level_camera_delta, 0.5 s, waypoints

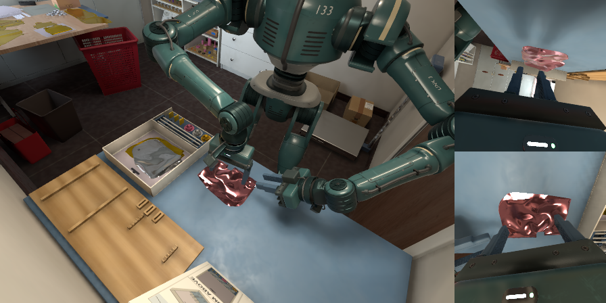R 46 522 389, 0 100 0, -91 0 42, 94. L 151 524 367, -67 54 51, -61 0 -79, 30. Base. Camera 1371, 6 74 67, 100 -8 0

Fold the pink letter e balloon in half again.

R520497488500539500500 L500500500
